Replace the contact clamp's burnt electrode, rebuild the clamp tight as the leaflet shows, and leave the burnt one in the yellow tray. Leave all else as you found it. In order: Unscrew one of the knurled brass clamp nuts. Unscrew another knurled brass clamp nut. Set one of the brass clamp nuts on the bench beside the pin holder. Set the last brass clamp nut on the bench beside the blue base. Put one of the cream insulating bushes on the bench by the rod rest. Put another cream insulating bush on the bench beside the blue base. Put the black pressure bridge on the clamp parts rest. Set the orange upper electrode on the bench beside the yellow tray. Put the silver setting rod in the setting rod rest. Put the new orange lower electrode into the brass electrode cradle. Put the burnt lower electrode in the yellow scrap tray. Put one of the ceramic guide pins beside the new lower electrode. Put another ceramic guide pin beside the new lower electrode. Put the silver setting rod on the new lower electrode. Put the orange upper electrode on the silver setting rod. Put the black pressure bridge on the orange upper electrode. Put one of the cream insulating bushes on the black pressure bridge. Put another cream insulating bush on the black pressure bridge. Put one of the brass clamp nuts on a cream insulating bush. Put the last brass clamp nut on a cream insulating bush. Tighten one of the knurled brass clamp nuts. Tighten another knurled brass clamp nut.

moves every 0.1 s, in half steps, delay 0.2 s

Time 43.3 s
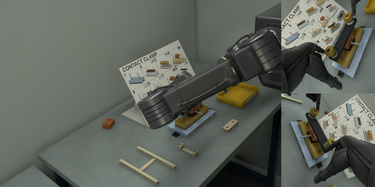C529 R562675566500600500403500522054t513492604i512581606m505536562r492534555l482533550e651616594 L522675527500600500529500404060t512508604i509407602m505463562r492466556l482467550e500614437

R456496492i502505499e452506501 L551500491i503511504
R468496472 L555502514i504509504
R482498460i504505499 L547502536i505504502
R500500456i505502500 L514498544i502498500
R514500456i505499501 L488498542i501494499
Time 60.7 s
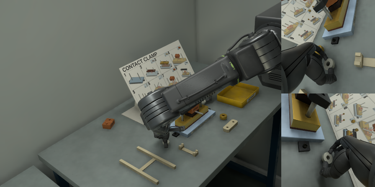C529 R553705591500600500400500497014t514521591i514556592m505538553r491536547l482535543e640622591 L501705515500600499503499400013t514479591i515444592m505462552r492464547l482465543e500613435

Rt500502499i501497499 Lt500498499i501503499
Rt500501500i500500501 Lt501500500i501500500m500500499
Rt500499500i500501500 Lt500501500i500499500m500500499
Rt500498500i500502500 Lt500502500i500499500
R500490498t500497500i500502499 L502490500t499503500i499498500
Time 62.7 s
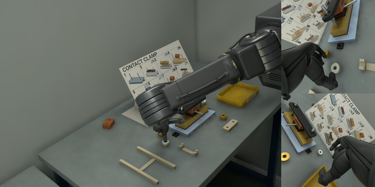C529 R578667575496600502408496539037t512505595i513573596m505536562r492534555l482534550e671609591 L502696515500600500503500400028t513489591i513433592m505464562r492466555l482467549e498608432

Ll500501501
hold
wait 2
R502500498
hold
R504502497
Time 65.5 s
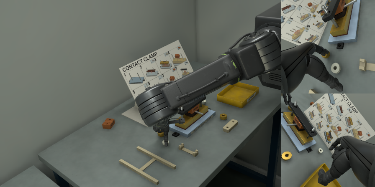C529 R579667574497600502408496540046t513501600i514580602m504539578r492534556l482533550e672609591 L501697515500600499503499400081t513511603i519412605m505410605r492466555l482468550e498608432

Rt499496499i503502499m501526503
Rm501510499
hold
Ri500501500 L504490499t500496501i501505500m500505500
L507466503500498500500t500490501i501510500m500510500
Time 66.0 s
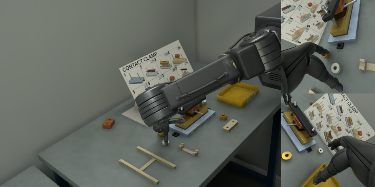C529 R579667574497600502408496540081t513490603i520589604m505589605r492534556l482533550e672609591 L501697515500600499503499400081t513511603i519412605m505410605r492466555l482468550e498608432

L514440512502492500500t500489501i500511500m500512500
L526418529502482500500t500487500i500507499m500512500e497482490
L543410546502472500500t500488500i500507499m500512500
R502498500 L558412565502462502500t500497500i500501500m500502500
L568424577502454502500t500491500i500507500m500504500r500500499l501500499
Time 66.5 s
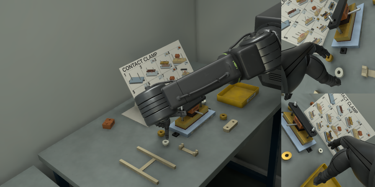C529 R579667574497600502408496540081t512489603i520589604m505590605r492534556l482533550e672609591 L504686518500600500510500400060t513497604i520425605m505424605r492466555l482468550e498606430

L575438586502448502500t500497500i500503500m500503500r500501500l501500500
L579452590504446501500t500494500m500504500l500500499e508548612
L584466593504444501500t499500500i500501500m500501500r500500501l500499500
L584482593504444501500t500501500m500501500e533550649
L581500589502448502500e533512663
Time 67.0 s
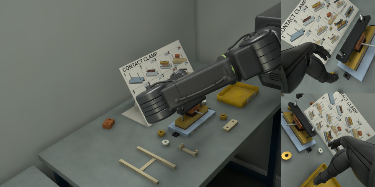C529 R579667574497600502408496540081t512489603i520589604m505590605r492534556l482533550e672609591 L519672535499600501544501410046t513489605i520431605m505430605r492467555l482468550e499615449

L569520575502456502500t500501500e526456666
Re497494505 L545538550501468504500l500501500e522446630
L522548527e520462584
L507548509500492502500e517484548
L502540500e510488529
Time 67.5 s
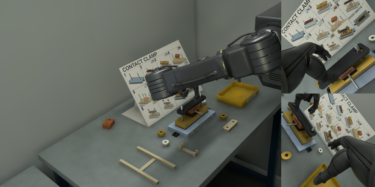C529 R579667574497600502408496540081t512489603i520589604m505590605r492534556l482533550e672608591 L534675552498600502571503430047t513490605i520431605m505431605r492466556l482467550e505611479

L501524496e504492516
hold
hold
hold
hold
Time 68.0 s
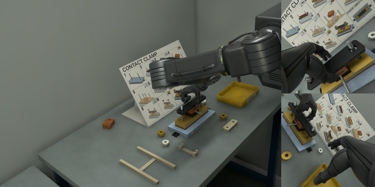C529 R579667574497600502408496540081t512489603i520589604m505590605r492534556l482533550e672608591 L534682553497600502573504431047t513490605i520431605m505431605r492466556l482468550e506610482

hold
hold
L499500496
L497500496
hold
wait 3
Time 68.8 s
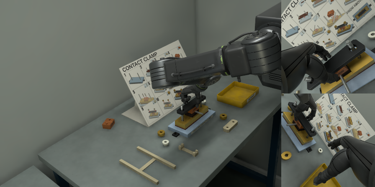C529 R579667574497600502408496540081t512489603i520589604m505590605r492534556l482533550e672608591 L534682553497600502572504431047t513490605i520431605m505431605r492466556l482468550e506610482

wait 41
Rt500507501i500495501m500497500 Lt500498500i500502500m500503500
Rt500513501i500490501m500492500 L502498498t500495500i500505500m500505500e501488510
Rt500516501i500486501m500487500 Lm500505500e500480512
Rt500513500i500488500m500487500 Lt500495500i500505500m500505500
Rt500506500i500496500m500488500 Lt500496500i500505500m500505500
Rt500503500i500496500m500495500 Lt500496500i500505500m500505500
Rt500503500i500499500m500500501 Lt500501500i500505500m500506500
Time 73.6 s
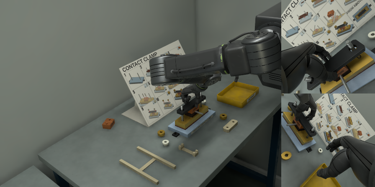C529 R579667574497600502408496540055t512507604i520574605m505575605r492534556l482533550e672608591 L534682553497600502572504431035t513485605i520438605m505438606r492466556l482468550e506607484

Rt500501500i500497500m500498500 Lt500496499i500502499m500503499
Rm500498500 Lt501486497i499506498m500506497r500500498l500499498
Lt502477494i499509497m500509496l501500498
Lt502476494i499510498m500510496r500500497
L500494498i499511498m499511497l501500498
L500478498r500500498e497482505
